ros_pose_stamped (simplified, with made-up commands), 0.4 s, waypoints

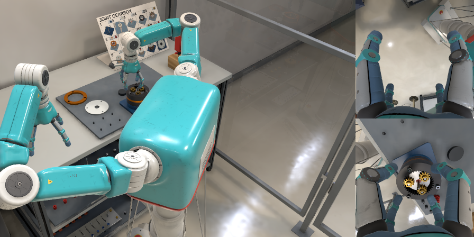R 334 -356 1006, -1 1 -100, -14 -99 -1, 76, tips 0 -46 123, 44 0 124, 0 43 123, -44 0 123. L 320 270 1205, 0 0 -100, 0 -100 0, 126, tips 0 73 123, 73 0 123, 0 -73 123, -73 0 123. Base. Camera -266 888 1947, 21 -74 -64, -94 -33 6
right_pose: {position: {x: 0.3344, y: -0.3555, z: 1.0056}, orientation: {x: -0.998, y: 0.070, z: 0.007, w: 0.007}}
right_gripper: {position: 0.0758}
right_thumb: {thumb_x: 0.0000, thumb_y: -0.0458, thumb_z: 0.1233}
right_index: {index_x: 0.0438, index_y: 0.0000, index_z: 0.1237}
right_middle: {middle_x: 0.0000, middle_y: 0.0434, middle_z: 0.1234}
right_ring: {ring_x: -0.0438, ring_y: 0.0000, ring_z: 0.1231}
left_pose: {position: {x: 0.3199, y: 0.2698, z: 1.2052}, orientation: {x: 1.000, y: 0.000, z: 0.000, w: 0.000}}
left_gripper: {position: 0.1261}
left_thumb: {thumb_x: 0.0000, thumb_y: 0.0727, thumb_z: 0.1231}
left_index: {index_x: 0.0728, index_y: 0.0000, index_z: 0.1231}
left_middle: {middle_x: 0.0000, middle_y: -0.0728, middle_z: 0.1231}
left_ring: {ring_x: -0.0728, ring_y: 0.0000, ring_z: 0.1231}
base: {forward: 0.0000, left: 0.0000, turn_left: 0.000}

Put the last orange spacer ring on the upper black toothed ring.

right_pose: {position: {x: 0.4956, y: -0.3286, z: 1.0083}, orientation: {x: -0.999, y: 0.039, z: 0.002, w: 0.002}}
right_gripper: {position: 0.1253}
right_thumb: {thumb_x: 0.0000, thumb_y: -0.0701, thumb_z: 0.1226}
right_index: {index_x: 0.0698, index_y: 0.0000, index_z: 0.1227}
right_middle: {middle_x: 0.0000, middle_y: 0.0694, middle_z: 0.1234}
right_ring: {ring_x: -0.0698, ring_y: 0.0000, ring_z: 0.1231}
left_pose: {position: {x: 0.3217, y: 0.2696, z: 1.2043}, orientation: {x: 1.000, y: 0.000, z: 0.000, w: 0.000}}
base: {forward: -0.0001, left: 0.0000, turn_left: 0.000}
